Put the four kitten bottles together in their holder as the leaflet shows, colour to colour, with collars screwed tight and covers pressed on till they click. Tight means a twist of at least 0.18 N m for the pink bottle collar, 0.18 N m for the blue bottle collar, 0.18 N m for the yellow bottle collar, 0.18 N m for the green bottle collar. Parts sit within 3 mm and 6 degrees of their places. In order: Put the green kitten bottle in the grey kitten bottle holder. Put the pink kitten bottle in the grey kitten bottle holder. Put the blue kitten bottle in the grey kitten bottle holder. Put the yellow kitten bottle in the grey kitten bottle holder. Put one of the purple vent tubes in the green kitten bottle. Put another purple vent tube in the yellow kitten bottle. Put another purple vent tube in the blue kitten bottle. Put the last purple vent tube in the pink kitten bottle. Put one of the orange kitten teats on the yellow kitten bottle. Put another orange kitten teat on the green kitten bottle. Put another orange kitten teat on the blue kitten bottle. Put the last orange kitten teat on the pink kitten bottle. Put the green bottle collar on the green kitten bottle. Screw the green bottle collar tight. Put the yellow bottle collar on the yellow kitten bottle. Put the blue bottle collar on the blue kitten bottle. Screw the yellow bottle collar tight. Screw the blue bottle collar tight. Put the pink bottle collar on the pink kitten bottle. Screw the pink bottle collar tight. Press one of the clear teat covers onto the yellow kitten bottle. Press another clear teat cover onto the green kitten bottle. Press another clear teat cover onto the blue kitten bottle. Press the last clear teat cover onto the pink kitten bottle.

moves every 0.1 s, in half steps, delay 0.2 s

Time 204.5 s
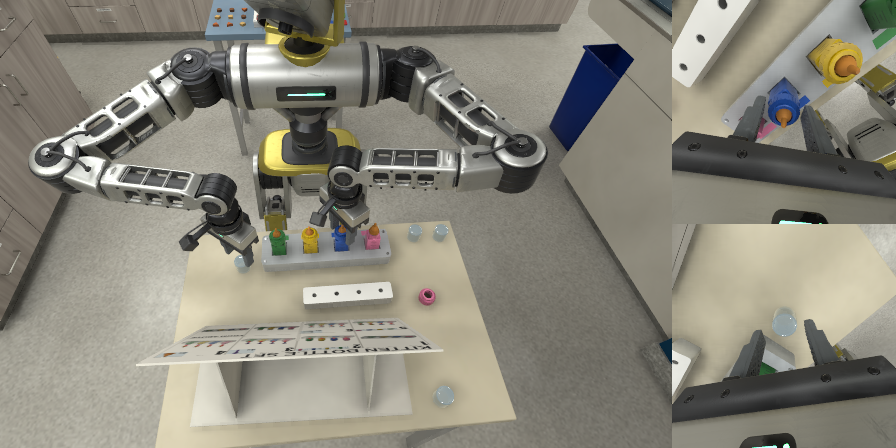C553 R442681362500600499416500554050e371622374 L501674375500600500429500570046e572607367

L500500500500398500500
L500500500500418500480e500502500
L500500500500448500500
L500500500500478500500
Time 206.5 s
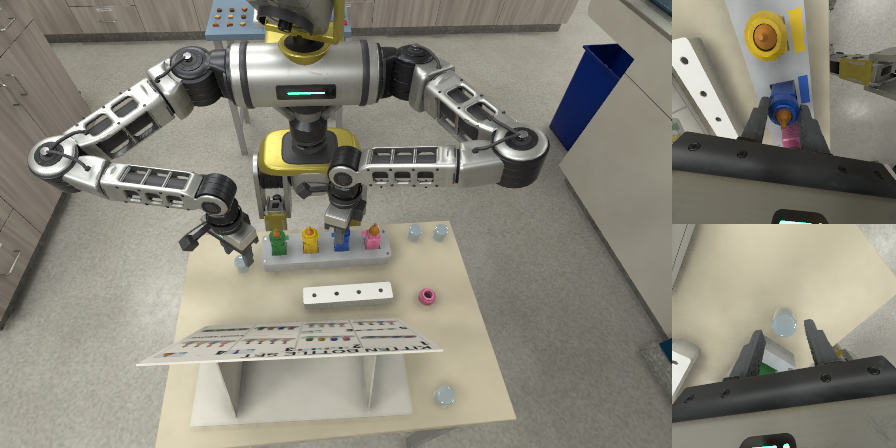C553 R442681362500600499416500555050e371621374 L501674375500600500542500591035e571603367

L500500500500614500500
L500500500500614500500
L500500500500616500500
L500500500500616498500e496488498
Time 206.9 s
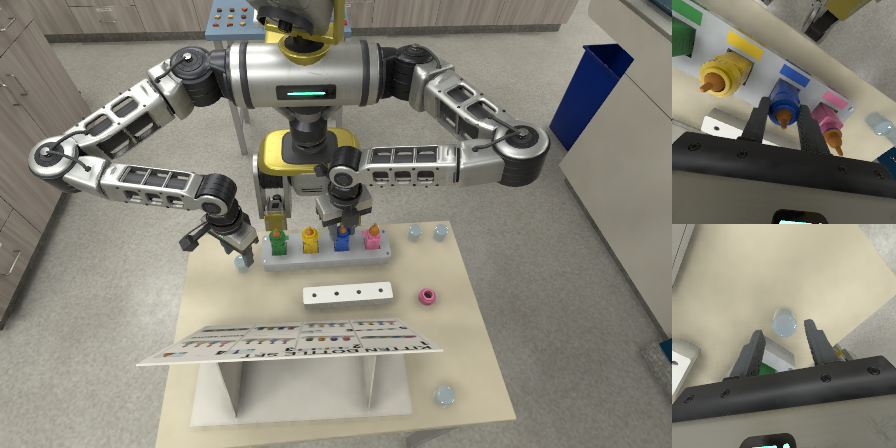C553 R442681362500600499416500554050e371621374 L501674375500600500596500529035e571602367

L500500500500602498500
L500500500500582500500
L500502500500560500500
L500502500500544500500
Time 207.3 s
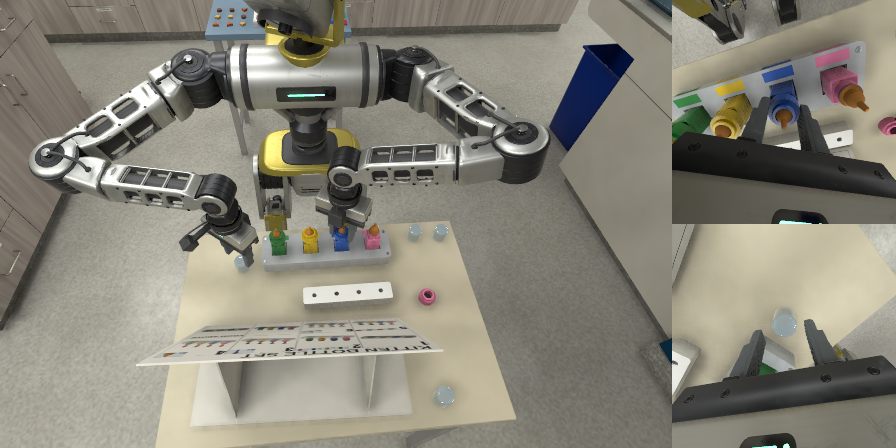C553 R442681362500600499416500554050e371622374 L501674375500600500588500453035e571600367

L500500500500536500500
L500500500500532500500
L500500500500532500500e498492500
L500500500500532500500
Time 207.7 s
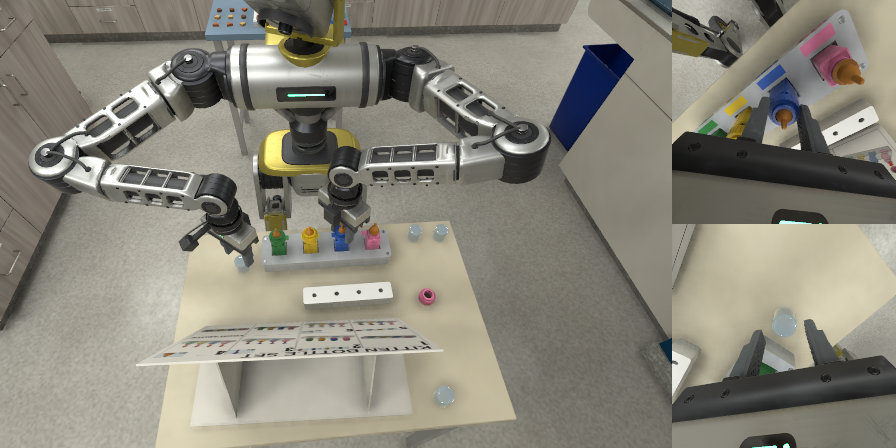C553 R442681362500600499416500555050e371622374 L501674375500600500569500427035e571600367

L500500500500532500500
L500500500500532500500
L500500500500526498500
L500500500500500500500
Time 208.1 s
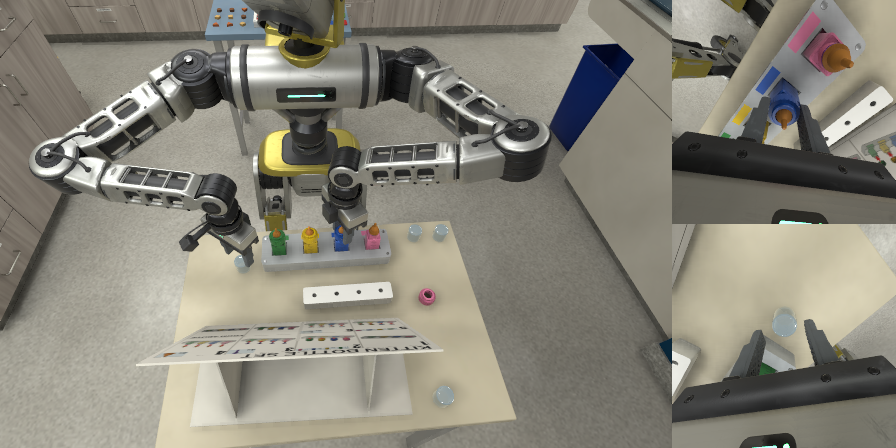C553 R442681362500600499416500554050e371622374 L501674375500600500550500413035e570599367

hold
hold
hold
hold
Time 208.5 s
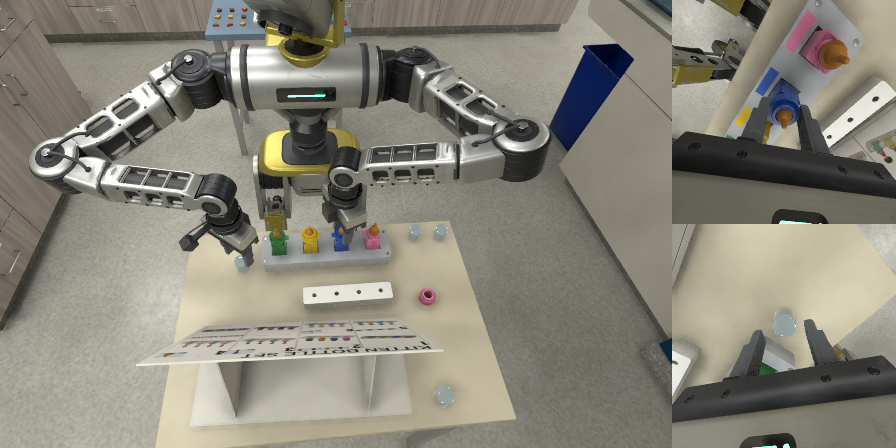C553 R442681362500600499416500555050e371622374 L502674375500600500547500412035e571599367

L500500500500500500517
hold
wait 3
L500490500
L500472498500498500500
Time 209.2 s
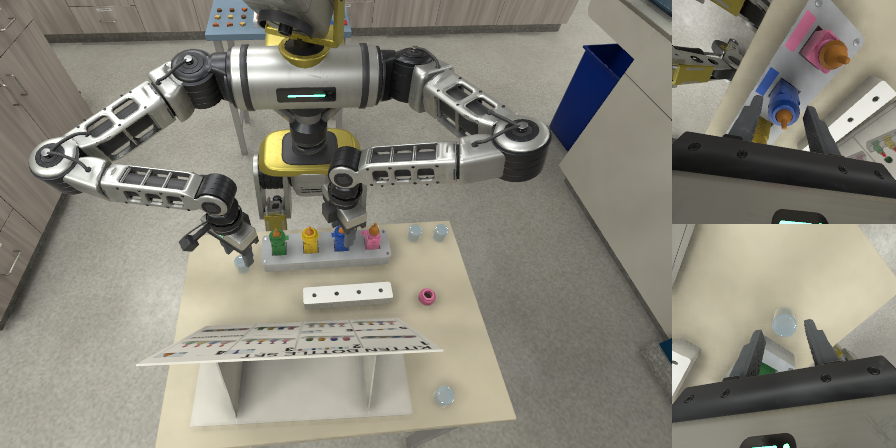C553 R442681362500600499416500555050e371622374 L501674375500600500547500412052e571599367

L509450484500482500500
L524434461500458500500
L547444446500434500500
L567474443500420500500e562488547
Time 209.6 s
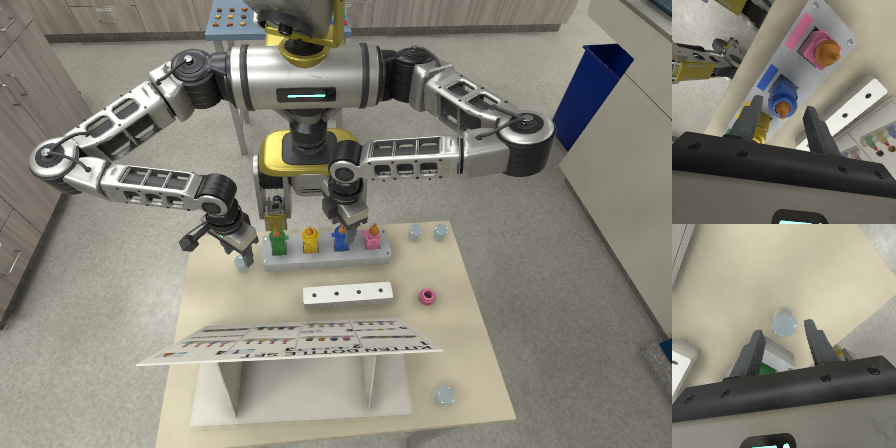C553 R442681362500600499416500555050e371622374 L502669374500600500552500414052e572596368

L578508448500414500500e560504547
L578528454500414500500e552516543
L574540462502414500500e542522538
L570546464500414500500
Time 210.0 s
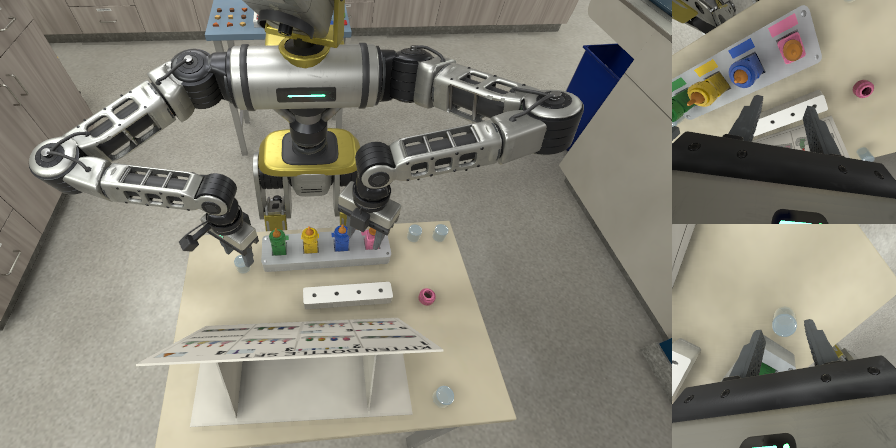C553 R442681362500600499416500554050e371622374 L515662362499600500589500454052e584593378

L570548466500414498500
L570552466500412498500
L576554464500414500500
L582556464500420500500
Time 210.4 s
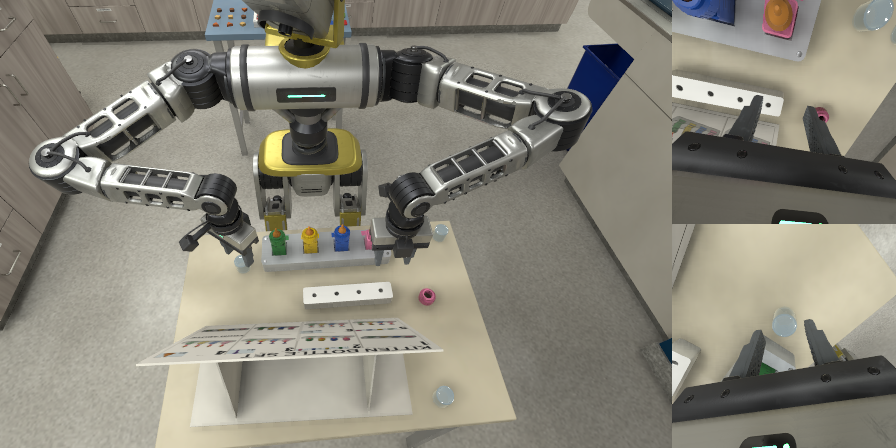C553 R442681362500600499416500555050e371622374 L530672354500600500599500516052e593599385

L576546466500436500500
L559532473498458498500
L535518482498478498500
hold
